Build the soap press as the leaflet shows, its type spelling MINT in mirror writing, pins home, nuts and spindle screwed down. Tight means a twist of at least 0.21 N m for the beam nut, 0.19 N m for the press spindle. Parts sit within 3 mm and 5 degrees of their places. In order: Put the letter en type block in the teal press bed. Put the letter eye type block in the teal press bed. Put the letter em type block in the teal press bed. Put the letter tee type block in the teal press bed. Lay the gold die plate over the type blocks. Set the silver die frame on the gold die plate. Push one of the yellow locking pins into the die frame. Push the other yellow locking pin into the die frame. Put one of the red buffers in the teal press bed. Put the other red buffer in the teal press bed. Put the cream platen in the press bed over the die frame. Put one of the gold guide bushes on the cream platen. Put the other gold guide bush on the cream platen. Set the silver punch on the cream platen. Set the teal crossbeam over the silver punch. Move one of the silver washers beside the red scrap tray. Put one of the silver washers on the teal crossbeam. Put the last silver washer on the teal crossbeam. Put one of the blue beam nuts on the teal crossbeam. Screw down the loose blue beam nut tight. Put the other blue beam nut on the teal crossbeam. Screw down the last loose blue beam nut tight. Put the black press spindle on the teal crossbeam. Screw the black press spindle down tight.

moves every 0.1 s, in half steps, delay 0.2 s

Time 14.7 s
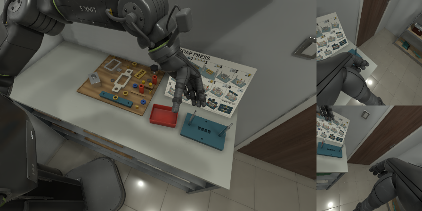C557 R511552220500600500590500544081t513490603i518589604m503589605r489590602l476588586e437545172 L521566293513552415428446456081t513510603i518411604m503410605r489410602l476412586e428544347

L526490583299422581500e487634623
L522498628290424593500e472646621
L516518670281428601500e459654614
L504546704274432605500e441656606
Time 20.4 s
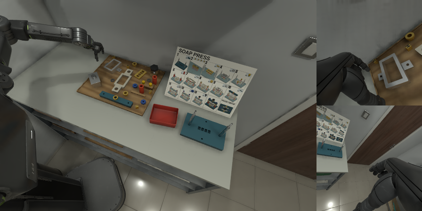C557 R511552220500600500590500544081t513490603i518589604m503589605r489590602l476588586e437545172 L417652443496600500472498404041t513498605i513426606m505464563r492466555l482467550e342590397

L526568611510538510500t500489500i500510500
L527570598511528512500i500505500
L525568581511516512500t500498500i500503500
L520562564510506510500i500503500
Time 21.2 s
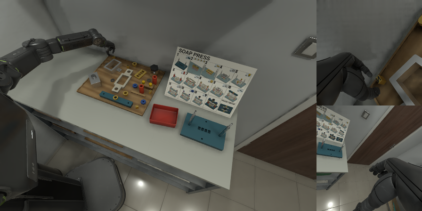C557 R511552221500600500590500544081t513490603i518589604m503589605r489590602l476588586e437545172 L424672474486599507446499416013t513479604i513444605m505464562r492466555l482467550e365614399

hold
L499500499
hold
hold
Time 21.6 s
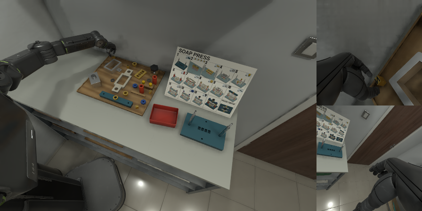C557 R511552220500600500590500544081t513490603i518589604m503589605r489590602l476588586e437545172 L424675476485598509446500416015t513480605i513442605m505463563r492467556l482467550e368616398

L503504503500504500500t500503500i500497500
L507512507500508500500
L508520509
L506526506501506499500
L503524503
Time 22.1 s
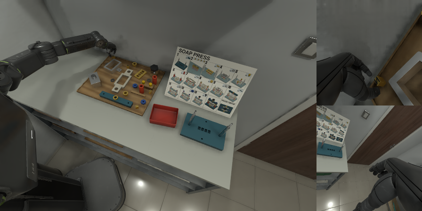C557 R511552220500600500590500544081t513490603i518589604m503589605r489590602l476588586e437545172 L424676476485598509445500417018t513481605i513439605m505463562r492466556l482467550e369616398

L500522500t500496500i499501500
L497514497t500494500i499503500
L499508496
Lt500495500i500504500
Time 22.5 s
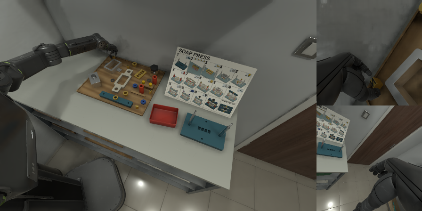C557 R511552220500600500590500544081t513490603i518589604m503589605r489590602l476588586e437545172 L425680477486599510443500418018t513482605i513439605m505463562r492466556l482467550e372618397

Lt500496500i500504500
L499500499t500496500i500504500
Lt500496500i500504500
Lt500495500i501504500
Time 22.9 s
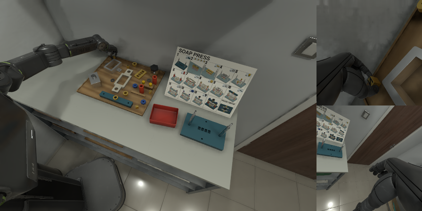C557 R511552220500600500590500544081t513490603i518589604m503589605r489590602l476588586e437545172 L425681477486598510443500418010t513475605i512443605m505464562r492466556l482467550e373619397

Lt500499500i500501500
Lt500494498i501506499m500500499r500500499l500500499
Lt501488496i502511497m500500497r500500497l501500498
L499496499t501485494i502514495
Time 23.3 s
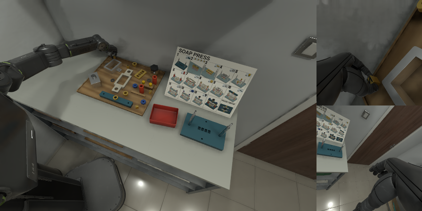C557 R511552220500600500590500544081t513490603i518589604m503589605r489590602l476588586e437545172 L425681477486598510443500418006t513473605i513445605m505464562r492466556l482467550e373619397

L499488499i502514495m500500497r500500497l501500498
L496474498t502485495i502515495m500500497l501500498
L489452494500498500500r500500498
L479432490500496500500m500500497r500500498l500500498
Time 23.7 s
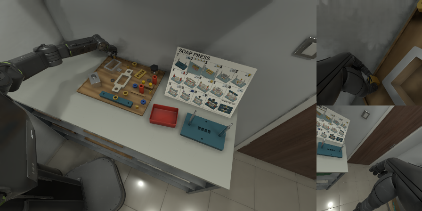C557 R511552220500600500590500544081t513490603i518589604m503589605r489590602l476588586e437545172 L425681477486598510443500418004t513471604i513446605m505463559r492467553l483467548e373619397

L465420484500494500500
L457420478500494500500m500500498r500500498l500500498
L451436475500498500500m500500498r500500498
L450458473499504501500
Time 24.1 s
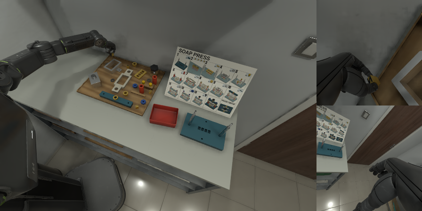C557 R511552220500600500590500544081t513490603i518589604m503589605r489590602l476588586e437545172 L423672476486598510444500417004t513471604i513446605m505463556r492467551l482467546e366615399

L460484478499506501500
L472502482m500499499r500499499l500499499
L486508488499504499500
hold
